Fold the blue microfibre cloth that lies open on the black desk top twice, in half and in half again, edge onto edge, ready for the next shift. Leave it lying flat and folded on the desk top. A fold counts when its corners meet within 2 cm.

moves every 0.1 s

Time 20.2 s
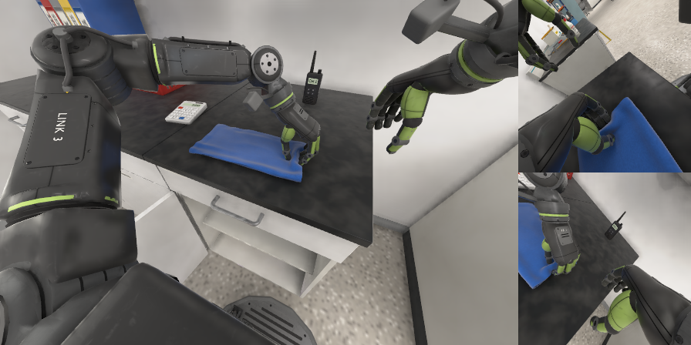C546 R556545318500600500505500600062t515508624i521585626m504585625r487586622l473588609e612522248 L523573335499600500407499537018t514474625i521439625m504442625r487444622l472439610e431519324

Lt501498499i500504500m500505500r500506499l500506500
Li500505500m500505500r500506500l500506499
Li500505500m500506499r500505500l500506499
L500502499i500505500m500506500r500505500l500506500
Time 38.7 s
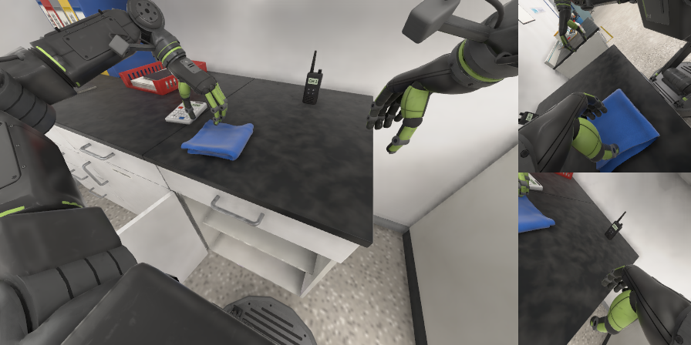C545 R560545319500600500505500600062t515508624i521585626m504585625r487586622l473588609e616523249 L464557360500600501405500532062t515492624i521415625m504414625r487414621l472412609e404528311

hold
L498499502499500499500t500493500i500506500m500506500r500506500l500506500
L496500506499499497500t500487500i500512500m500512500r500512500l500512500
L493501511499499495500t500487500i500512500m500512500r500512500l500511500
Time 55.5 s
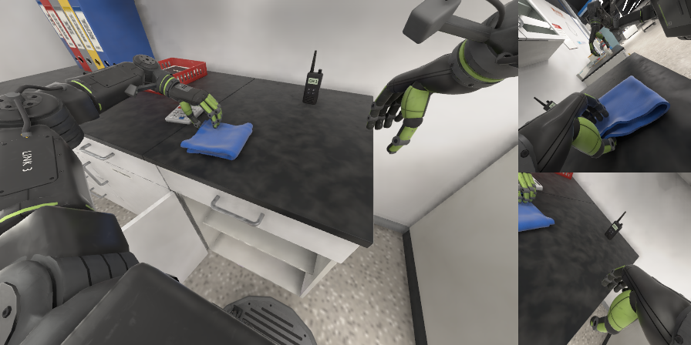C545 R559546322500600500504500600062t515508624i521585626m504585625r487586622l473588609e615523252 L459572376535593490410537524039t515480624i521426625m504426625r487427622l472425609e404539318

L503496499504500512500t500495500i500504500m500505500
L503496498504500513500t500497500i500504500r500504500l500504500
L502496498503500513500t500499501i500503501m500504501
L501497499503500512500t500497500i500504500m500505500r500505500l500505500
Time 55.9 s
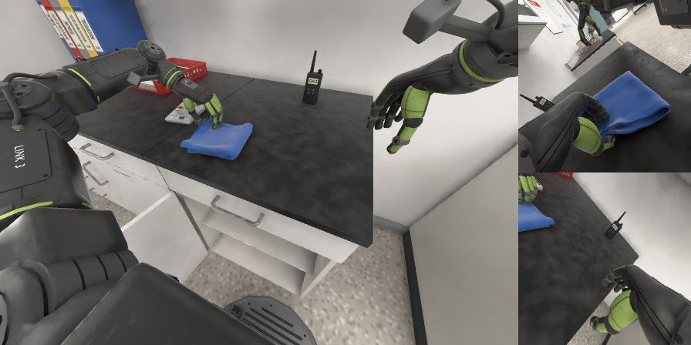C545 R559546322500600500504500600062t515508624i521585626m504585625r487586622l473588609e615523252 L459571376520598495405520525029t515474624i521431625m504430625r487433622l472431609e405534318

L501498499503500510500t500496500i500504500m500505500
L502498498503500509500t500496500i500505500m500505500r500505500l500505500
L502499498502500507500t500496500i500504500m500505500r500504500
L502499498501500505500t500496500i500505500m500505500r500505500l500505500
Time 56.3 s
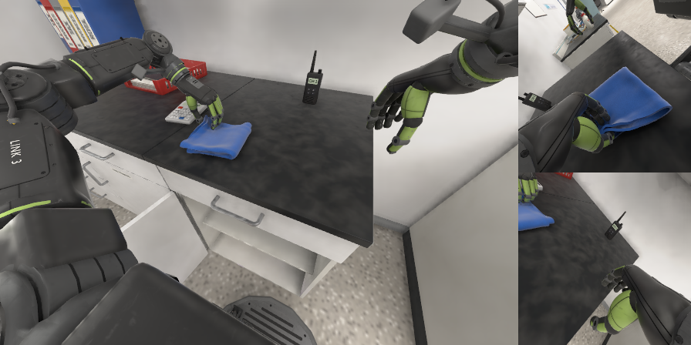C545 R559546322500600500504500600062t515508624i521585626m504585625r487586622l473588609e615523252 L459571376504600499403504525018t515469624i521436625m504436626r487439622l472437609e407531318

L502499498t500496500i500505500m500506500r500504500
L503498498t499496500i500505500m500506500r500505500l500505500
L503499498t499496500i500505500m500506500r500505500l500505500
L503499498t500496500i500506500m500506499r500505500l501505500
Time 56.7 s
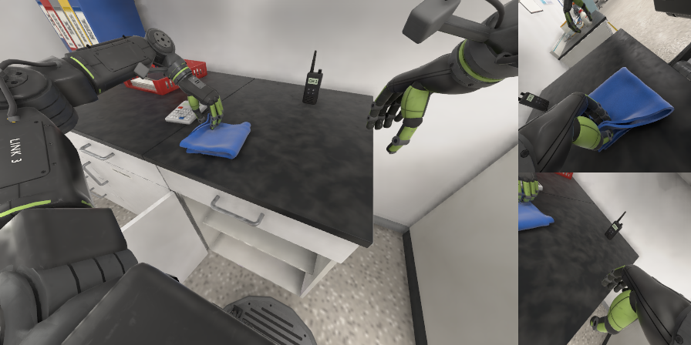C545 R558546322500600500504500600062t515508624i521585626m504585625r487586622l473588609e615523252 L460571376502600499403502525007t515465624i521442626m504443626r487444622l472442609e407530318

L502499498t500495500i500506500m500506500r500505500l501506500
L501498498t500495500i500506500m500506500r500505500l500505500
L501494499500500497500t500493499i500507499m500506499r500506500l500505500
L502489499499500494500t500497499i500508498m500507499l500504500
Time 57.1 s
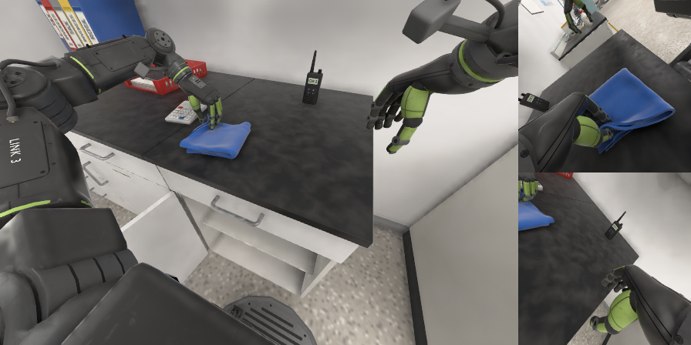C545 R559546322500600500504500600062t515508624i521585626m504585625r487586622l473588609e615523252 L460570376504600499403504525003t515465626i522446627m504448627r487451622l472449609e407530318

L504484498498500492500t501483495i499510496m501506497
L507480497497500491500t503472489i498515494m501508495
L510478496497500491500t504464484i497518492m501510494
L512480495498500493500
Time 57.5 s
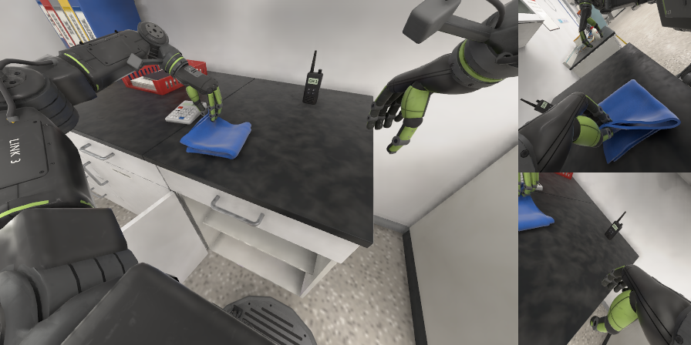C545 R559546322500600500504500600062t515508624i521585626m504585625r487586622l473588609e615523252 L464562375516599495405517525001t515464625i523447626m504448627r487453622l472451609e408530318

L508487496499500496500
hold
Lt504467485
hold
L502497499
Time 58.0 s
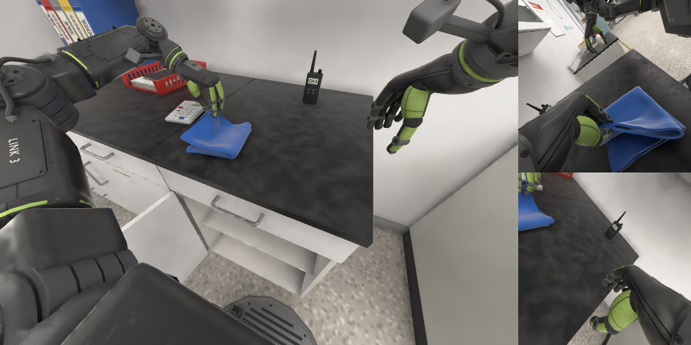C545 R559546322500600500504500600062t515508624i521585626m504585625r487586622l473588609e615523252 L466559374520598494405521525000t515462625i524447626m503448627r487453622l472451609e408530318

L511486498
L521474496
L526471494
L525474494
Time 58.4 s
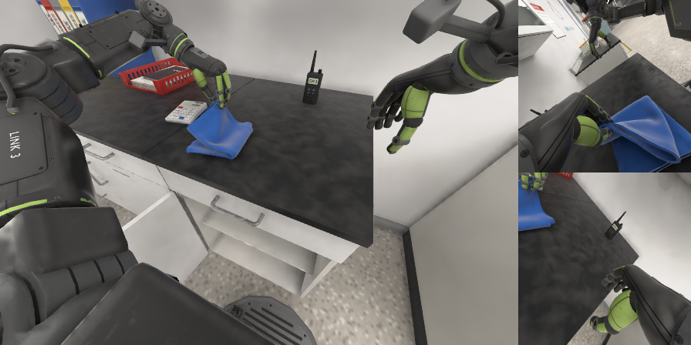C545 R559546322500600500504500600062t515508624i521585626m504585625r487586622l473588609e615523252 L472552373520598494405521525000t515462625i524447626m503448627r487453622l472451609e412526320

L517484496
L507494498
L495508501501500502500
L486521503502500505500
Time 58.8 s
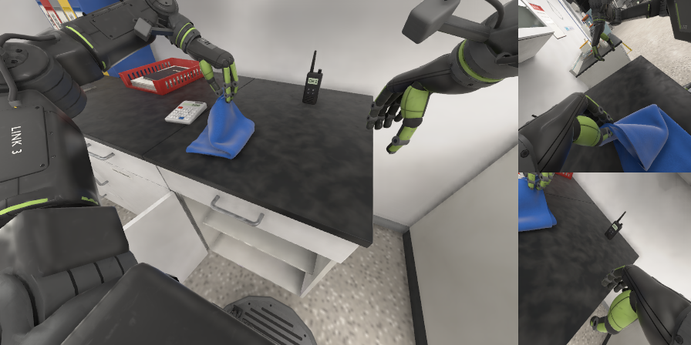C545 R558546322500600500504500600062t515508624i521585626m504585625r487586622l473588609e614523252 L476549373518598495405519525000t515462625i524447626m503448627r487453622l472451609e414524320

L480528503502500506500
L479530503502500506500
L481528503502500506500
L484526503502500506500
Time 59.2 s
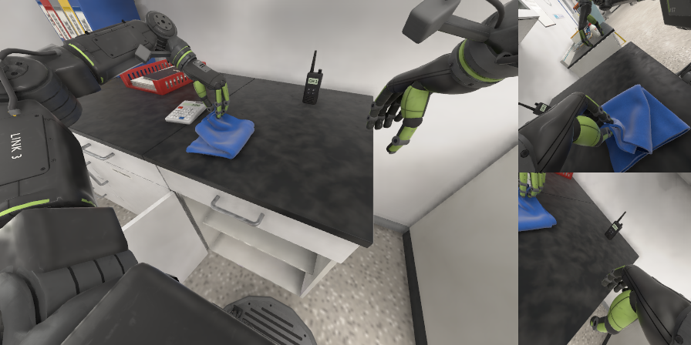C545 R558546322500600500504500600062t515508624i521585626m504585625r487586622l473588609e615523252 L467562375510600498404510525000t515462625i524447626m503448627r487453622l472451609e410528319

L488520502502500506500
L492514500501500506500e498506501
L496507499501500504500
hold
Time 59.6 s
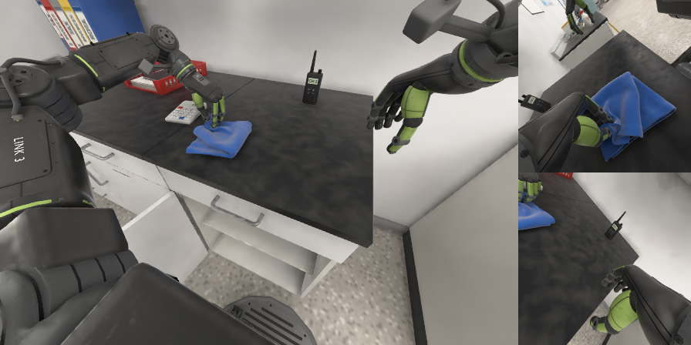C545 R559546322500600500504500600062t515508624i521585626m504585625r487586622l473588609e615523252 L463569376502600499403502525000t515462625i524448626m503448627r487453622l472451609e409530319

hold
hold
L500499498
L500500497i495518492
Lt503476490i496512495m501506496r500496500l500496500
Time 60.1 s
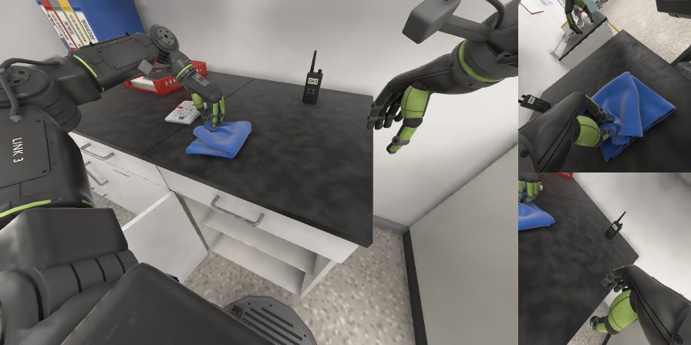C545 R559546322500600500504500600062t515508624i521585626m504585625r487586622l473588609e615523252 L463569376502600500403502525000t515462625i524448626m503448627r487453622l472451609e408530319

Lt501492497i497501498m501498498r500494499l499490501
Lt500503499i498492499m501491499r500489500l500490500
Lt501505500i499489501r501493500l500490500
Lt501507500i498493499m500494499r500492501l501495499
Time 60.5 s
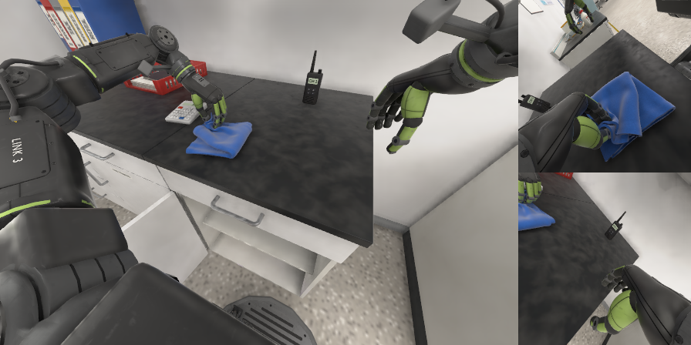C545 R559546322500600500504500600062t515508624i521585626m504585625r487586622l473588609e615523252 L463569376502600500403502525008t515464624i522441626m504441626r487444621l472441610e408530319

Lt501504500r500495500l500496500
Lt500501500m500499500l500498500
L500498499t500506500i500495500m500495500r500493500l500493500
L498496500t500508500i501493500m500493500r500491500l500492500
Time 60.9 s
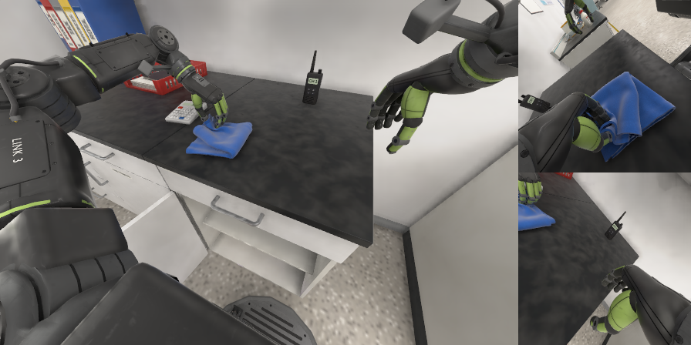C545 R559546322500600500504500600062t515508624i521585626m504585625r487586622l473588609e615523252 L463569376502600500403502525016t515468624i520437625m504437625r487438622l472436609e408530319

L496493501t500506500i501495500r500494500
L497487502t500506500i501495500m500494500r500494500l500494500
L498481501500499500500t500502500i500498500m500498500r500498500l500497500
L498476494500494501500
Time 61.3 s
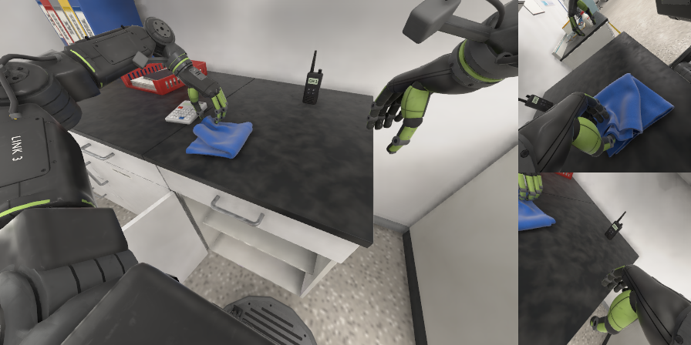C545 R559546322500600500504500600062t515508624i521585626m504585625r487586622l473588609e615523252 L461565377502600499403502525031t515476624i521430625m504430625r487429622l472427609e410528319

L499474486500489501500
L498479478500487501500
L498486473500487501500
L498493477500490501500
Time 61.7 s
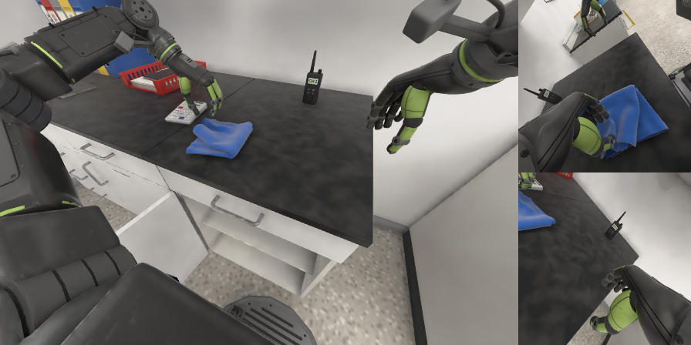C545 R558546322500600500504500600062t515508624i521585626m504585625r487586622l473588609e615523252 L460556368501600500400501507031t515476624i521430625m504430625r487430622l472427609e401527311

L499497484500494501500
L500499492500497500500
L501499497
hold
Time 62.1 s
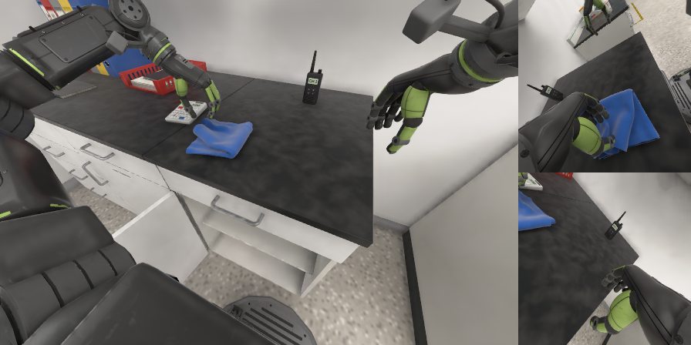C545 R560545319500600500505500600062t515508624i521585626m504585625r487586622l473588609e616523249 L462555362500600500400500501031t515476624i521430625m504430625r487430622l472427609e399528306

hold
L499498497501497499500t500511500i500490500m500490500r500490500l500491500
L497499495502494497500
L495500493503490495500l500492500
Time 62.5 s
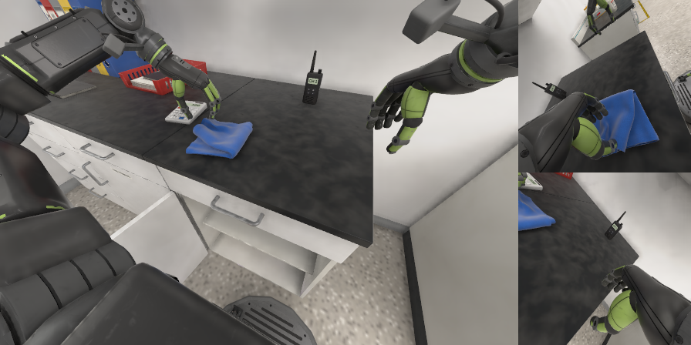C545 R559546322500600500504500600062t515508624i521585626m504585625r487586622l473588609e615523252 L459556364502600501400502496046t515484624i521422625m504423625r487422622l472420610e395531307

L494501492503487493500t500503500r500497500
L494503492503485491500
L493505493504484491500
L494507495504484491500
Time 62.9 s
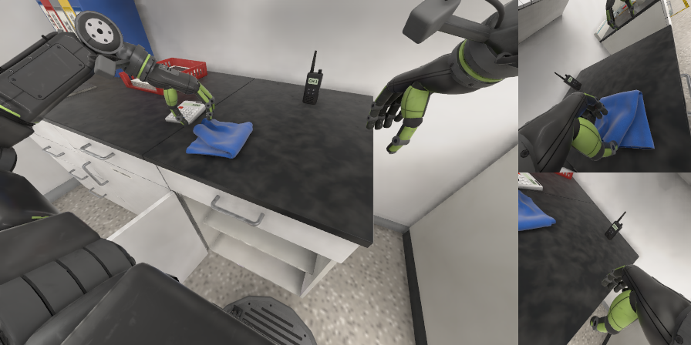C545 R560545319500600500504500600062t515508624i521585626m504585625r487586622l473588609e616523249 L459557359515598509405517473052t515487624i521420625m504420625r487419622l472417610e388542297

L495508496504484491500
L496509496504484491500
L497509497504484491500
L499509499504484491500
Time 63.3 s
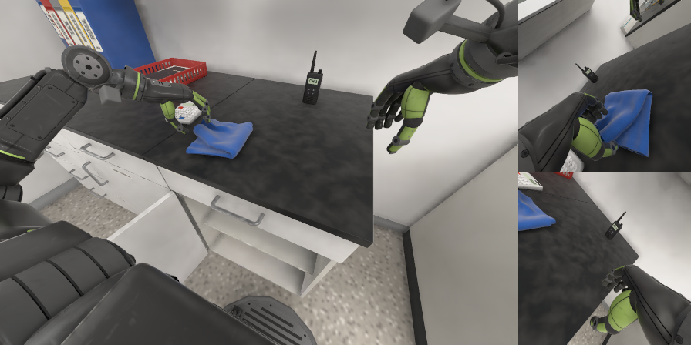C545 R560545319500600500504500600062t515508624i521585626m504585625r487586622l473588609e616523249 L457562359525595520418532452052t515487624i521420625m504420625r487419622l472417610e383558289

L500509499504484491500
L500510500504484492500
L501509500504485492500
L501506500503489494500e498514487
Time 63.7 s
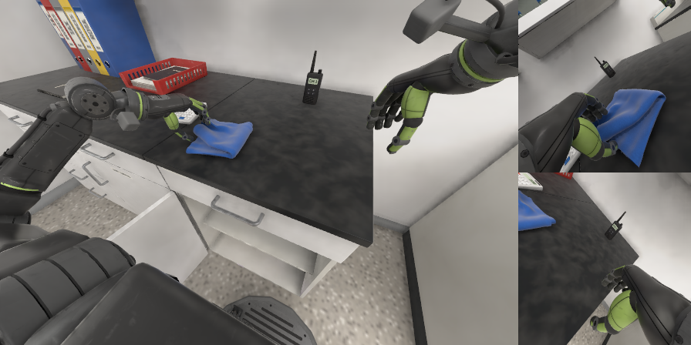C545 R560545319500600500505500600062t515508624i521585626m504585625r487586622l473588609e616523249 L457566359531590532436544438052t515487624i521420625m504420625r487419622l472417610e382570283

L501504500502493496500
hold
hold
L501499499500500500500
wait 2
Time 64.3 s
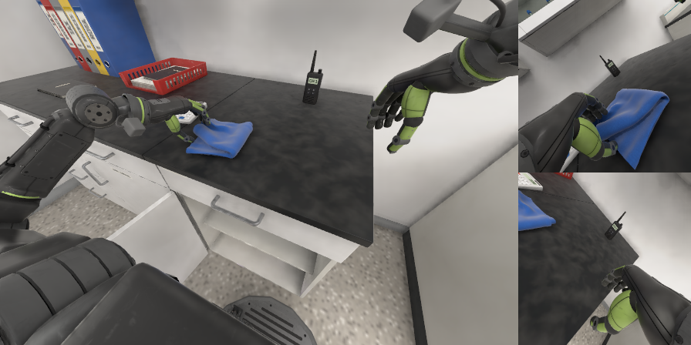C545 R560545319500600500505500600062t515508624i521585626m504585625r487586622l473588609e616523249 L457566359532588534440547435052t515487624i521420625m504420625r487419622l472417610e382572280

L503499503
L506499506t500499500r500504500l500504500
L507500506t500494499i500502500m500501500r500506500l500506500
L506500505t500495500i500505500m500504500r500504500l500503500
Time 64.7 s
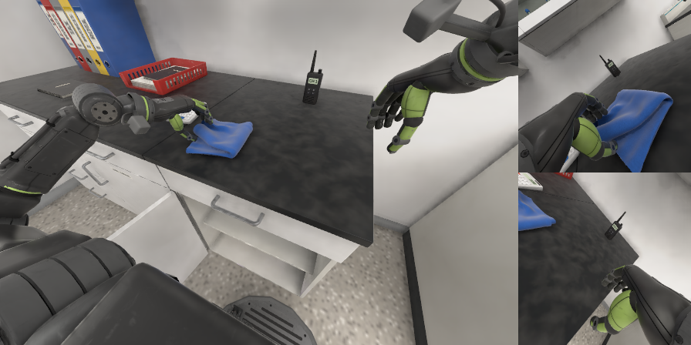C545 R560545319500600500505500600062t515508624i521585626m504585625r487586622l473588609e616523249 L459567361532588534440547435051t515486624i521420625m504420625r487421622l472419610e382570282

L505500504t500494500i500503500m500501500r500503500l500503500
L504499503t501486498i500507500m500504500r500503500l500503500
Lt502476495i500512499m500507499r500503500l500504500
Lt501482496r500504500l500504500
